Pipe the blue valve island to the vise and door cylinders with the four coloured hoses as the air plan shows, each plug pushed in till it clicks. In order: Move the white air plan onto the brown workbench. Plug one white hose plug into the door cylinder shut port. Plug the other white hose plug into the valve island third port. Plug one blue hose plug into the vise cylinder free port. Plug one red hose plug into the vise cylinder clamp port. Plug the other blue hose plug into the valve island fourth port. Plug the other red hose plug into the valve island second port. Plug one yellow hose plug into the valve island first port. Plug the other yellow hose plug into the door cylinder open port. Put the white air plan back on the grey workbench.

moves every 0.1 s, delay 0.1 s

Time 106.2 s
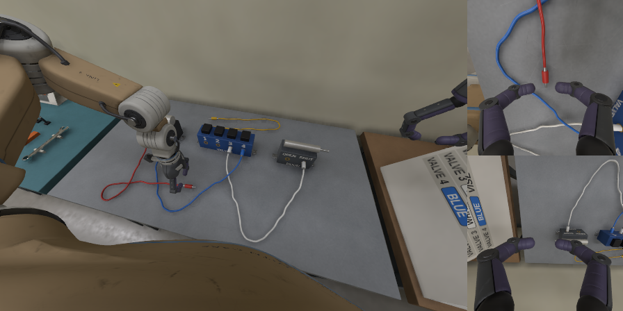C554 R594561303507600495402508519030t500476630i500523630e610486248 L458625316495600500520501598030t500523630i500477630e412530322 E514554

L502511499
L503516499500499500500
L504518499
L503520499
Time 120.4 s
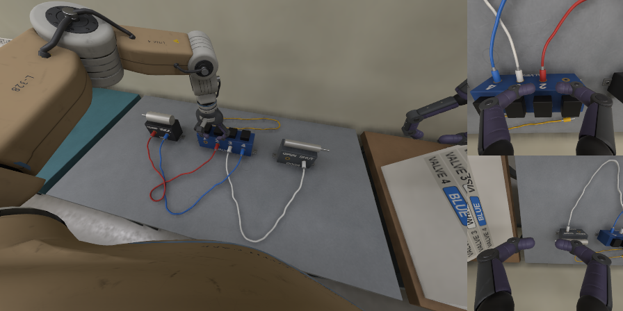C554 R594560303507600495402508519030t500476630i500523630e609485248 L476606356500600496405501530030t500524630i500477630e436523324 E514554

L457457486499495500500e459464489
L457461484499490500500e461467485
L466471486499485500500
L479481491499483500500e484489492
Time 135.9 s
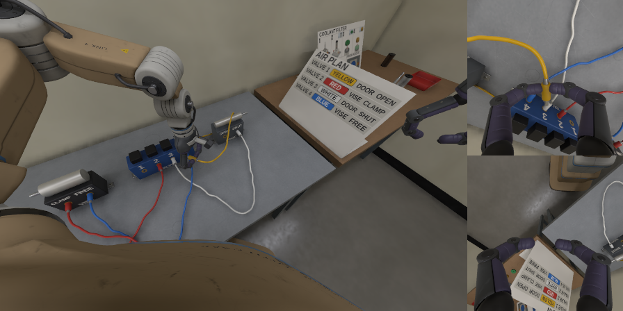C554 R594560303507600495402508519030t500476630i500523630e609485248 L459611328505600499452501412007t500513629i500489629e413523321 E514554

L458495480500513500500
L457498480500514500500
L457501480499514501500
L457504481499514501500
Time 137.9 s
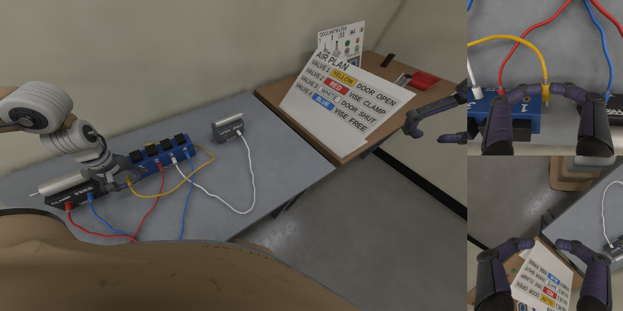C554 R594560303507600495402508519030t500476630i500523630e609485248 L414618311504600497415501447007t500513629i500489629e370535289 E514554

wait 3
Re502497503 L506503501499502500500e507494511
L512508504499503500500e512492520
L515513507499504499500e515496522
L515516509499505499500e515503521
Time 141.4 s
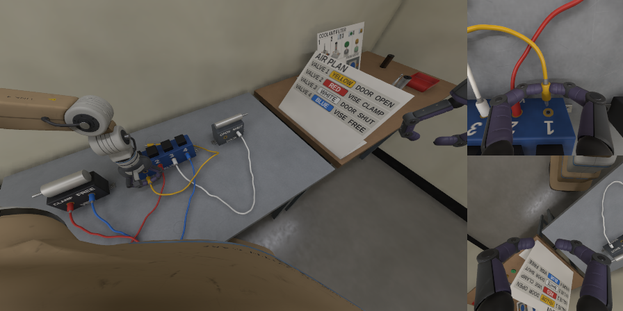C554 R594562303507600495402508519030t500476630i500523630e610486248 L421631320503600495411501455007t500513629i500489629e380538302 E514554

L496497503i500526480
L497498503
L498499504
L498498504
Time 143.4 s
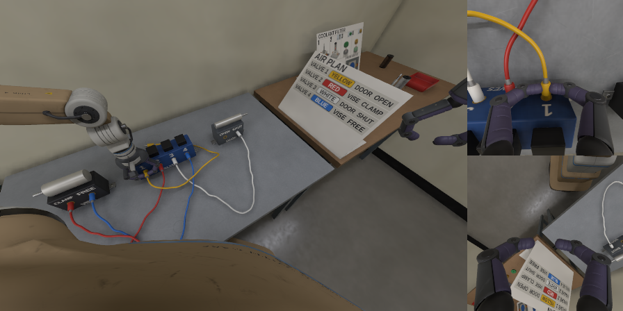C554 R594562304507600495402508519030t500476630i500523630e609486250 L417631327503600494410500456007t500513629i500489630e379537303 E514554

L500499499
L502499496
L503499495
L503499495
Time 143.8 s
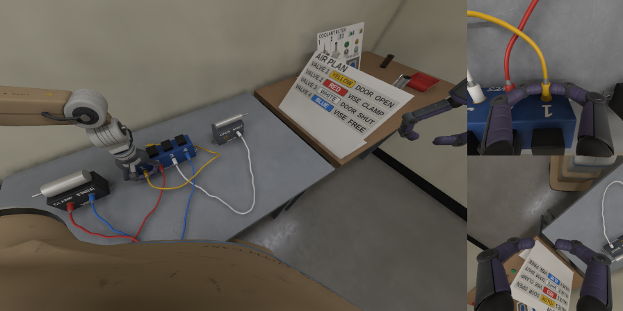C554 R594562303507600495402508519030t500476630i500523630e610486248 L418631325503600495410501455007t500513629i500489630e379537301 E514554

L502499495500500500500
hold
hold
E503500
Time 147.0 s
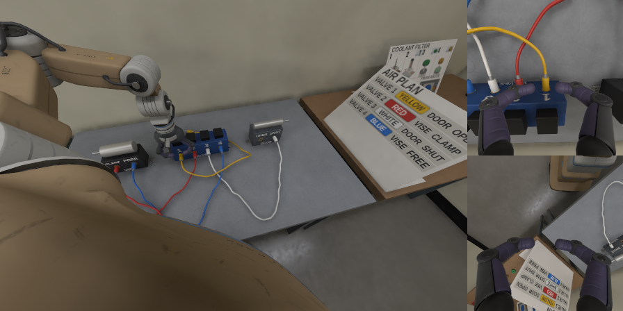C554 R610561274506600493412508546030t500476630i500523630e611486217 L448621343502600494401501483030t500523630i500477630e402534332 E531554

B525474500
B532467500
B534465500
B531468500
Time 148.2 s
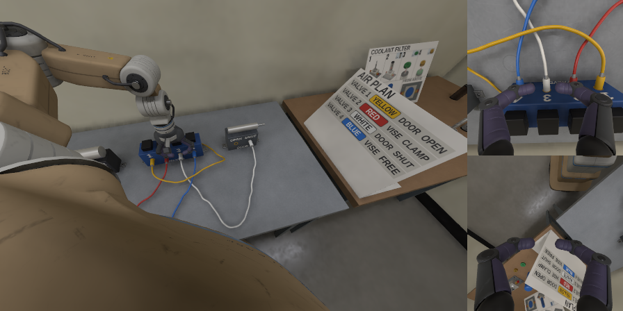C554 R610562274506600493412508546030t500476630i500523630e610486217 L448621343502600494402501483030t500523630i500477630e401534331 E531554

hold
hold
hold
hold
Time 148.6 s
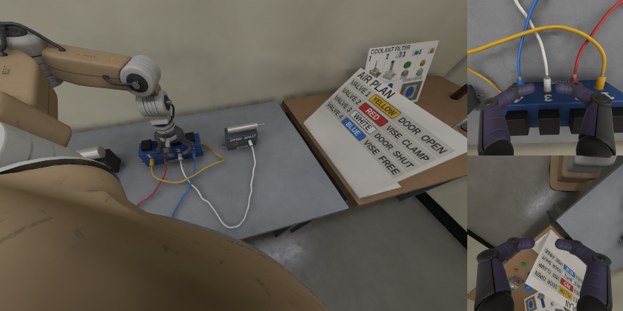C554 R610562274506600493412508546030t500476630i500523630e610486217 L448621343502600494402501483030t500523630i500477630e401534331 E531554

L501484502500497500500
L502470508500493500500e500485499
L504462521500488500500e508478502
L506460535500484501500e514471505
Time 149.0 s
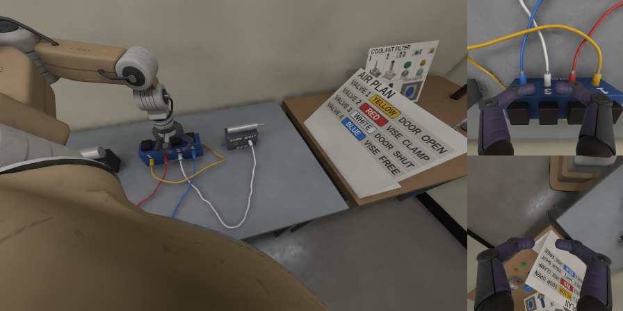C554 R610561274506600493412508546030t500476630i500523630e610486217 L448613346502600495403501476030t500523630i500477630e401529331 E531554

L507467546500481501500e524471509
L506475553501480501500e530477511
L505483557501479501500e535486514
L502491557501478501500e541494516
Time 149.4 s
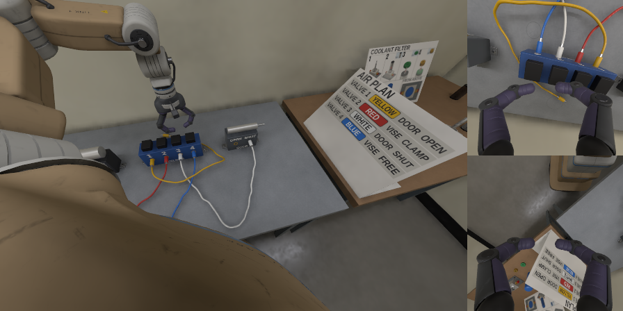C554 R610562274506600493412508546030t500476630i500523630e610486217 L450600366503600495414500450030t500523630i500477630e413519335 E531554

L497499557501476500500
L490505554502474500500
L476513545502471501500
L463521529502470501500
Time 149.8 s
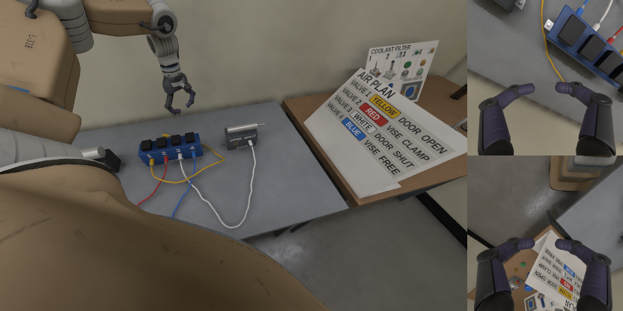C554 R610562274506600493412508546030t500476630i500523630e610486216 L447601390505600496437500422030t500523630i500477630e429523341 E531554

L453526507502474501500
L449529489502479501500
L452531478501485501500
L460532476501489500500
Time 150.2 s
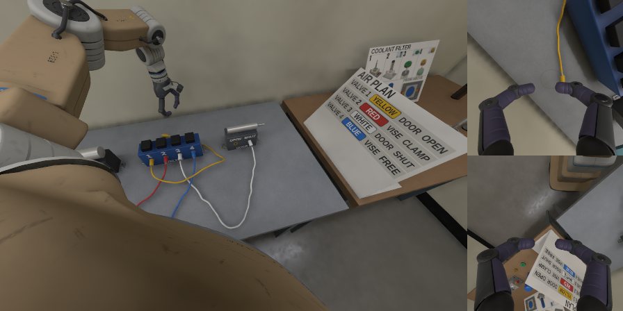C554 R610561273506600493412508546030t500476630i500523630e610486216 L425614390505600499471500404030t500523630i500477630e416531339 E531554

L474531480500494500500
L488525488500498500500
L496514494
hold
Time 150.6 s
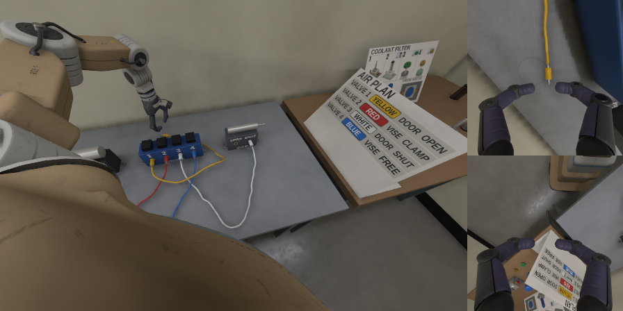C554 R610562274506600493412508546030t500476630i500523630e610486217 L418625384505600499476500403030t500523630i500477630e409536336 E531554

hold
hold
L501504497
L501510497
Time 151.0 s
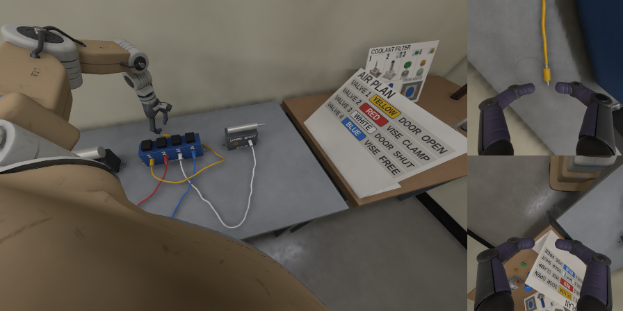C554 R610562274506600493412508546030t500476630i500523630e610486217 L417626384505600499476501403030t500523630i500477630e409537336 E531554

L501516497501499500500
L501519496501498500500
L500520496
L500519497500499500500
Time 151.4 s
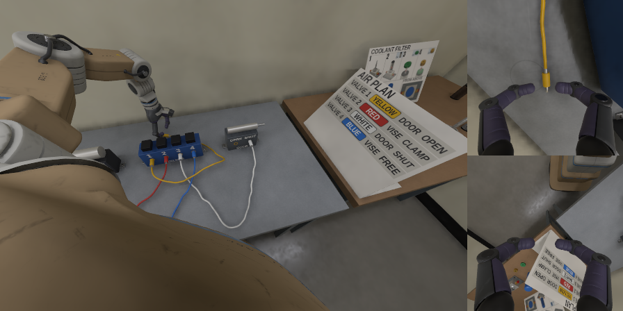C554 R610562274506600493412508546030t500476630i500523630e610486216 L418635383505600500478501402030t500523630i500477630e409541336 E531554

L501514498
L501508498
hold
L500499498
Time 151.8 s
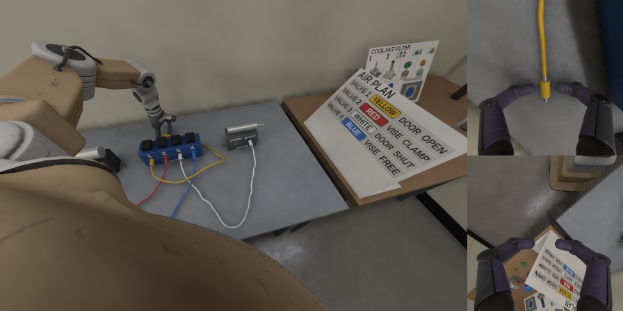C554 R610562274506600493412508546030t500476630i500523630e610486216 L418640383505600499478500402030t500523630i500477630e411544337 E531554

L500498499
hold
hold
Lt500495500i500505500
hold
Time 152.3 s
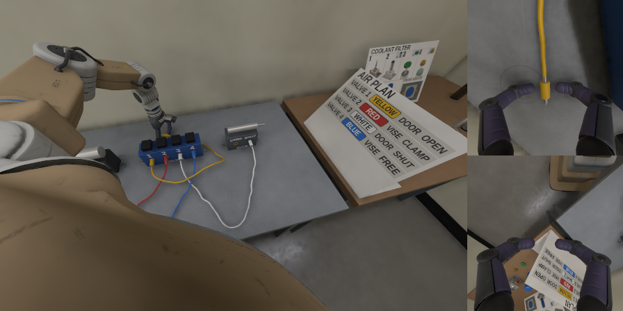C554 R610562274506600493412508546030t500476630i500523630e610486216 L418640383505600500478501402026t500521630i500479630e411544337 E531554

hold
Lt500498500i500505500
Lt500498500i500505500
Lt500498500
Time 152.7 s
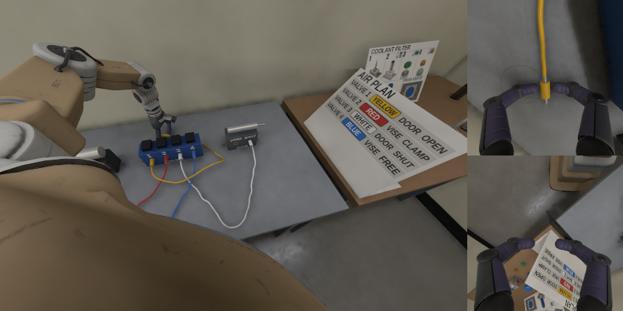C554 R610562274506600493412508546030t500476630i500523630e610486216 L418640383505600500478501402017t500518630i500484630e411544337 E531554

Lt500497500i500505500
Lt500496500i500505500
Lt500496500
Lt500498498i500505497
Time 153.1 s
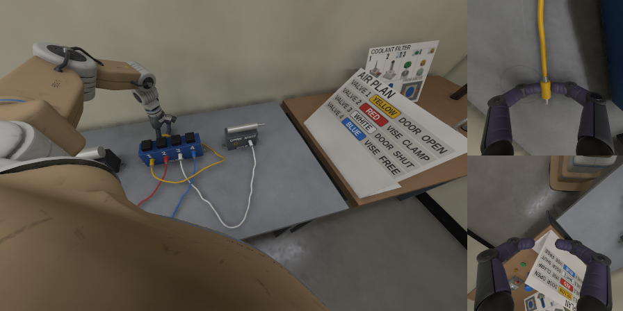C554 R610562274506600493412508546030t500476630i500523630e610486217 L418640383505600500478501402011t500515631i500487631e411544337 E531554

Lt500492494i500515490
Lt500486489i500524482
Lt500484489i500524482
Lt500484490i500525483
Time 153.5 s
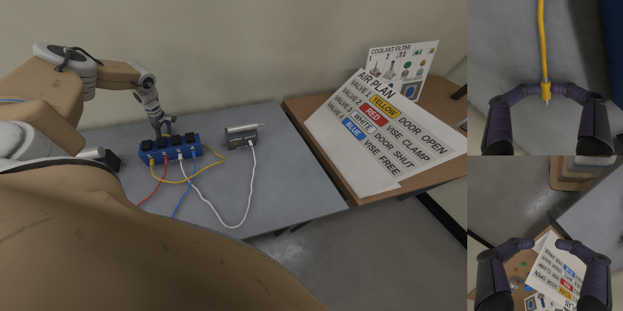C554 R610562274506600493412508546030t500476630i500523630e610486216 L418640383505600500478501402008t500514628i500489629e411544337 E531554

Lt500484491
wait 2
L500494498
L500489498
L501483498
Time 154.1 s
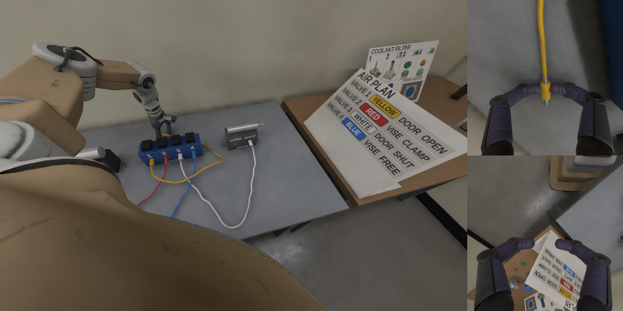C554 R610562274506600493412508546030t500476630i500523630e610486216 L417639383505600500479501402008t500513628i500489629e410543336 E531554

L501480498
L500478498
L500478498
L500485499
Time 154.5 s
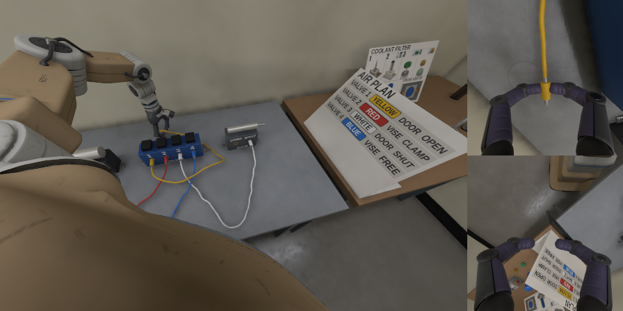C554 R610562274506600493412508546030t500476630i500523630e610486217 L417631383505600500479501402008t500513628i500489629e408539335 E531554

hold
hold
hold
hold
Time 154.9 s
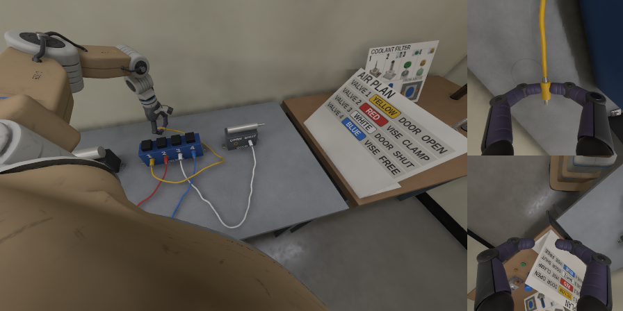C554 R610562274506600493412508546030t500476630i500523630e610486217 L418629383505600500478501402008t500513628i500489629e408538335 E531554

L501498498
hold
L502497498
L508490499500503500500
L516481499500507500500i500525481
L524472499500511500500
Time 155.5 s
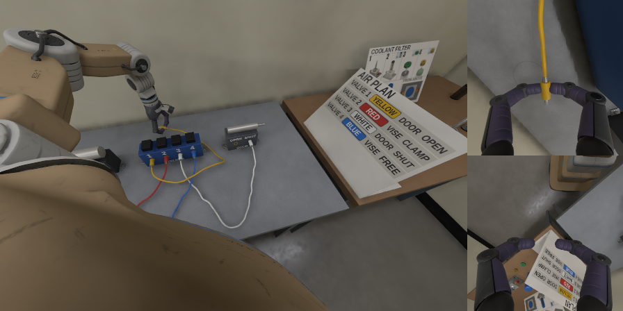C554 R610562274506600493412508546030t500476630i500523630e610486216 L421625383505600499474501403008t500513628i500489629e409537336 E531554

L530467499500513499500
L532466497499514499500e516482506
L534466496499514499500e521479507
L536468494499515500500e522483507
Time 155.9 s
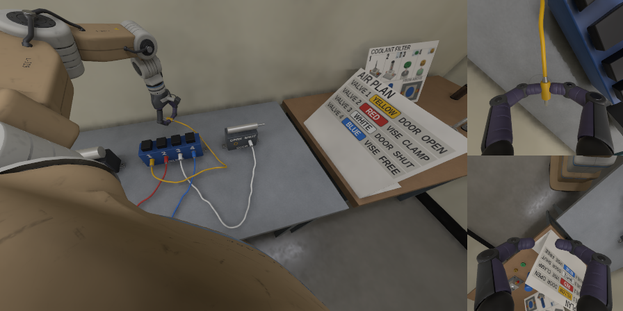C554 R610562274506600493412508546030t500476630i500523630e610486216 L434612384506600498455501411008t500513628i500489629e413529337 E531554

L538472492499515500500e523483506
L539478488499515499500e521482504
L541482484499516499500e521486504
L540488480499515499500e519492504
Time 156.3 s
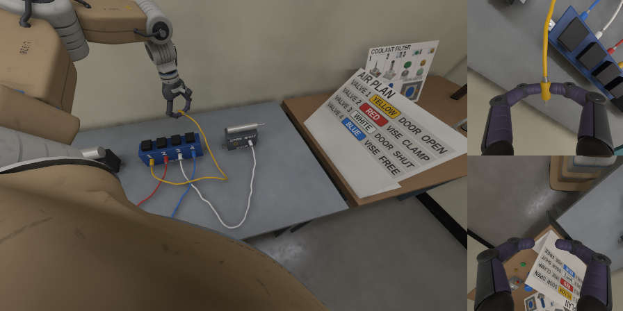C554 R610562274506600493412508546030t500476630i500523630e610486217 L453602379505600496433500425008t500513628i500489629e420522339 E531554

L541494477498515499500e521493504
L540499474498515499500e521491503
L538502474499514499500e521494503
L538505471499514498500e520498503
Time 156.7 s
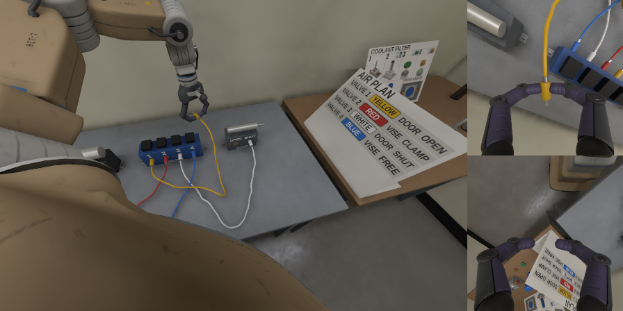C554 R610562274506600493412508546030t500476630i500523630e610486217 L470602369505600493419500441008t500513628i500489629e428519340 E531554

L536508470499514498500
L533510470499513499500
L531513470499513499500
L530517471499514499500
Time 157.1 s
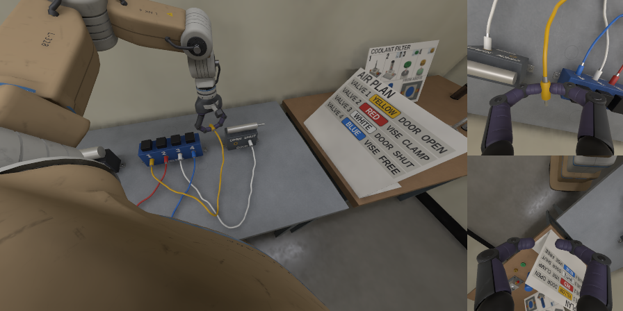C554 R610561274506600493412508546030t500476630i500523630e609486217 L485608357504600491409500459008t500513628i500489629e437520341 E531554

L530521473499515498500
L529525479499515498500
L529530485499515499500
L528534493499510499500
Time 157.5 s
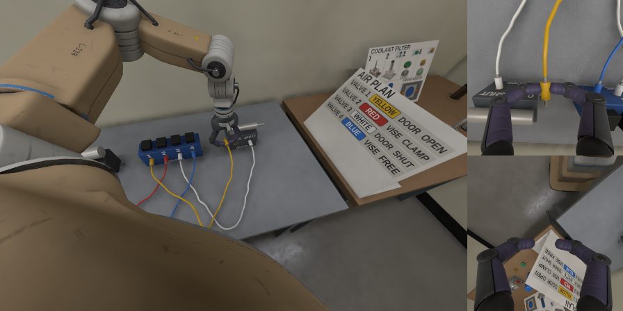C554 R610562274506600493412508546030t500476630i500523630e609486217 L497618350503599489402501478008t500513628i500489629e450527343 E531554

L526533499500505499500
L520528502
L514520502
L506510501
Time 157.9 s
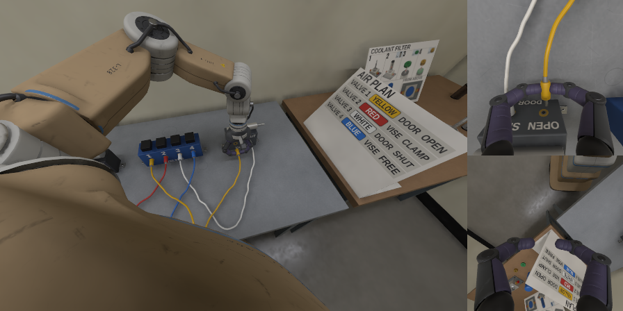C554 R610562274506600493412508546030t500476630i500523630e609486216 L506631350503599488402501482008t500513628i500489629e460536341 E531554

L501502500
L499499500
hold
hold
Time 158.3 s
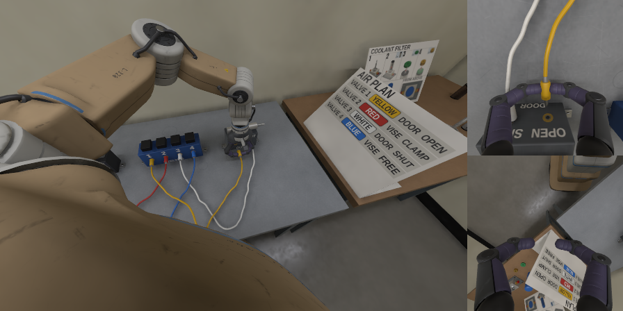C554 R610562274505600493412508546030t500476630i500523630e609486216 L507632350503599488402501482008t500513628i500489629e461537341 E531554

hold
hold
L498499499
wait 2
Lt500485492
hold
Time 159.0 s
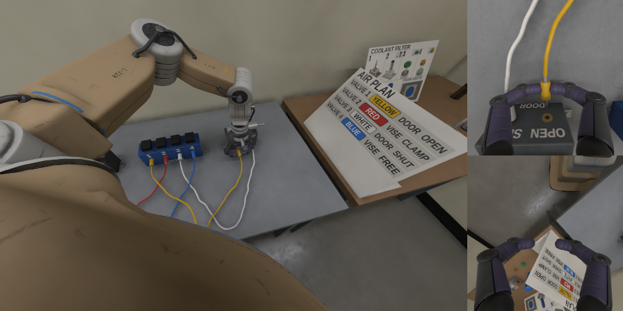C554 R610562274505600493412508546030t500476630i500523630e609486216 L506632350503599489402501482008t500513629i500489629e461537341 E531554

hold
hold
hold
hold
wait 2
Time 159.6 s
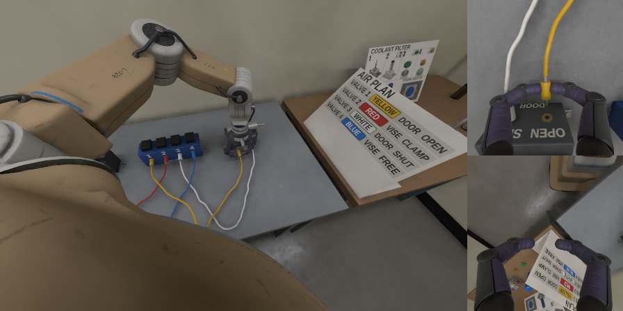C554 R610562274505600493412508546030t500476630i500523630e609486216 L506632350503599489402501482008t500514629i500489629e461537341 E531554

hold
hold
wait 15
Lt500484490
hold
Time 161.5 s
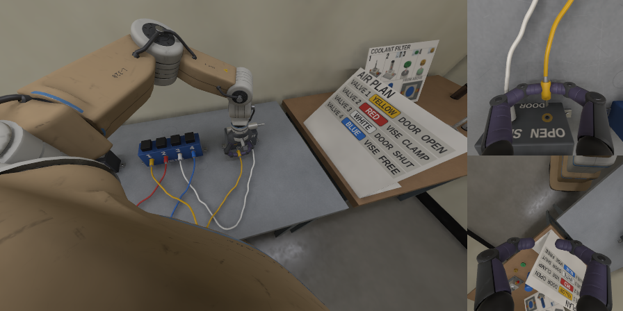C554 R610562274505600493412508546030t500476630i500523630e609486216 L506632351503599489402501482008t500514629i500489629e461537341 E531554

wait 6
L498498503499500499500
L497498507498499499500
L496498508
L496498508498499500500
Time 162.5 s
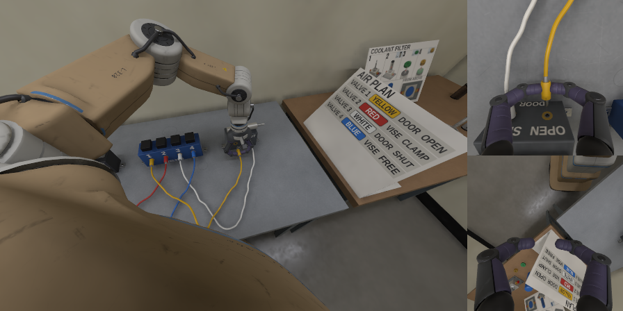C554 R610562274505600493412508546030t500476630i500523630e609486217 L506632353504599487402502481008t500514629i500489629e460537341 E531554

L497498509
L497498509
L497498508
L497498506
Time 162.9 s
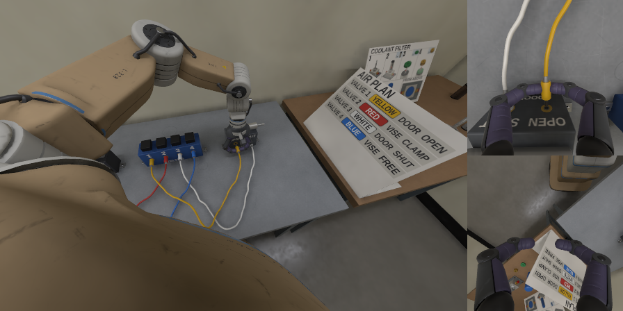C554 R610562274505600493412508546030t500476630i500523630e609486216 L505631357504599485402501481008t500514629i500489629e461537341 E531554

L498499504
L498499504
hold
hold
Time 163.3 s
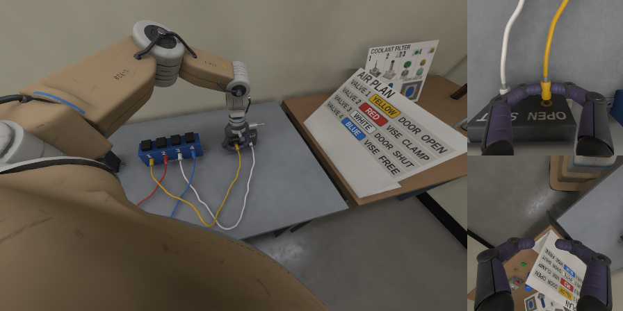C554 R610562274505600493412508546030t500476630i500523630e609486217 L504631359504599485402501481008t500514630i500489629e461537341 E531554

hold
L498498503
L497498506
L497498507
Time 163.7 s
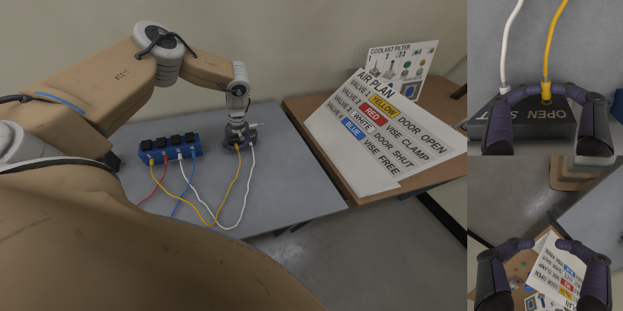C554 R610562274505600493412508546030t500476630i500523630e609486217 L504631360504599485402501481008t500514630i500489629e461537341 E531554

L497498507
L496498509
L496497510
L495497512t500483488i500524482
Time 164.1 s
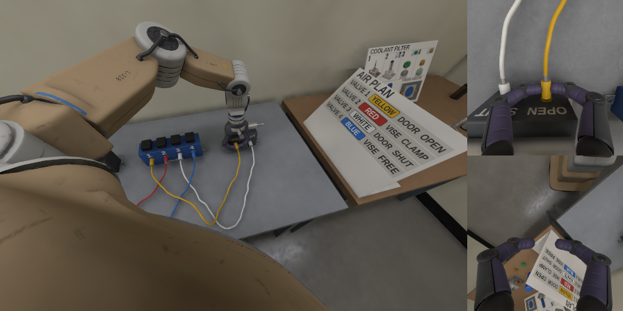C554 R610562274505600493412508546030t500476630i500523630e609486218 L504631362504599485402501481008t500514630i500490629e462538342 E531554

L495498512
hold
hold
L497498505
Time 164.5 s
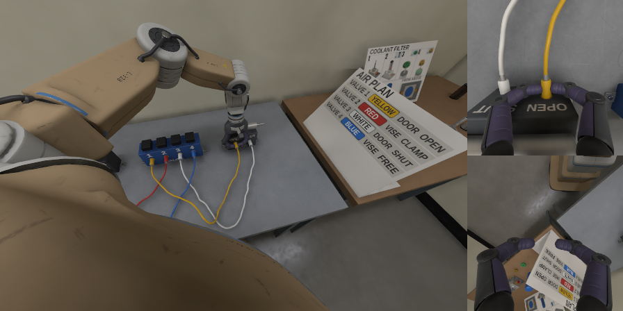C554 R610562274505600493412508546030t500476630i500523630e609486218 L503632363504599485402501481008t500514630i500490629e462538342 E531554

L498497501
L499498498
L499498496
hold
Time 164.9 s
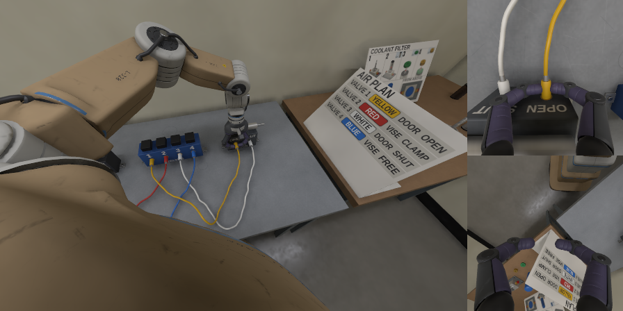C554 R610562274505600493412508546030t500476630i500523630e609486217 L504632361504599486402501481008t500514630i500490629e461538341 E531554

hold
E498500
E482500
L500498497 E452500
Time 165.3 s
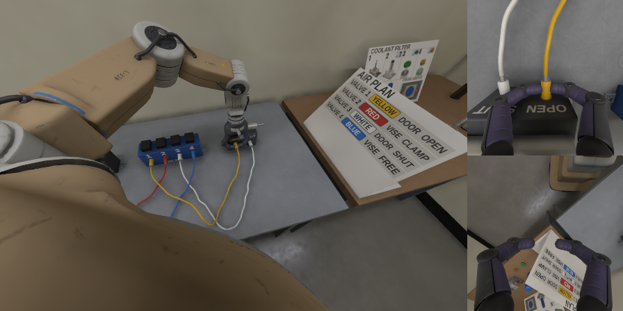C554 R609562275506600493411508545030t500476630i500523630e609486218 L502632361505599486402502479008t500514630i500489629e459538340 E530554

E418500
E392500
E382500
E389500
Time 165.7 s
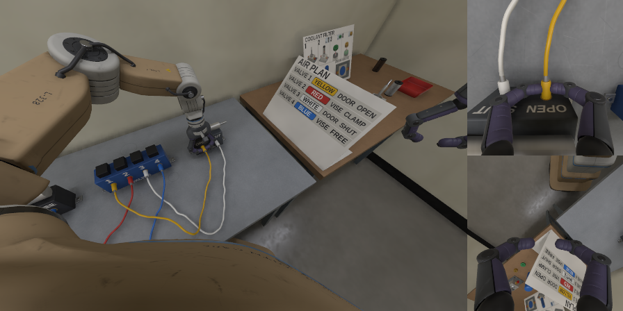C554 R579561319508600496400508501030t500476630i500523630e605486267 L445632348511599489422501438008t500514630i500490629e417538311 E504554

E414500
E448500
hold
L502498497
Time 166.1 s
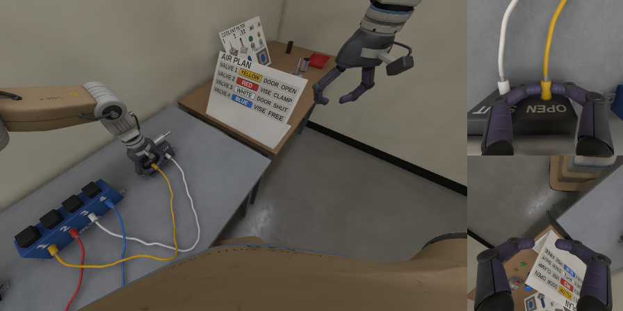C554 R557561335509600498403508477030t500476630i500523630e595486291 L420632332513599492438501421008t500514630i500490629e401538289 E490554

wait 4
L501498498t500489493i500517490
Lt500497498i500505498
Lt500501500i500499500
L501498498t500503500i500497500
